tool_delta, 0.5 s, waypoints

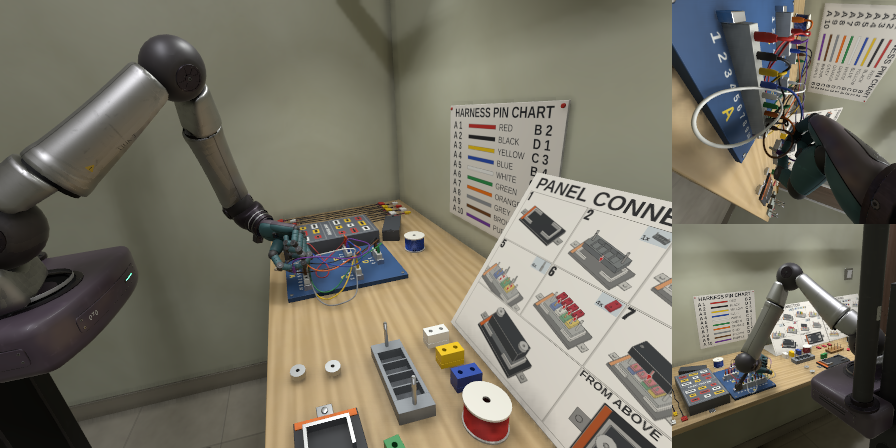R -134 333 621, 15 56 -82, 98 0 18, 0, tips 19 38 106, 19 54 108, 6 45 63, -10 43 56, -22 42 51. Base. Camera 405, -4 35 94, 99 12 0

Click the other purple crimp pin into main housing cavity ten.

R510514497t500508495i502492495m500500501r500500500l500500500 B500500500
